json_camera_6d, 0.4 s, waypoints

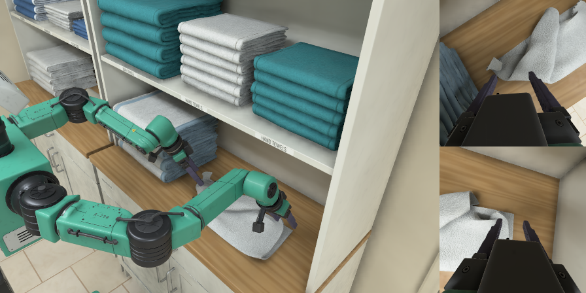R 195 221 1014, 40 53 74, 76 25 -60, 46. L -76 98 1170, 46 67 59, 27 53 -81, 71. Camera 810, 0 -84 -55
{"right": {"position": [0.195, 0.221, 1.014], "rotation": [0.506, -0.807, 0.305, 0.762, 0.252, -0.597], "gripper": 0.046}, "left": {"position": [-0.076, 0.098, 1.170], "rotation": [0.848, -0.527, -0.061, 0.269, 0.527, -0.806], "gripper": 0.071}}

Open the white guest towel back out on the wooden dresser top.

{"right": {"position": [0.228, 0.243, 1.014], "rotation": [0.559, -0.797, 0.228, 0.669, 0.272, -0.691], "gripper": 0.049}, "left": {"position": [-0.057, 0.090, 1.216], "rotation": [0.770, -0.634, -0.068, 0.407, 0.572, -0.712], "gripper": 0.076}}
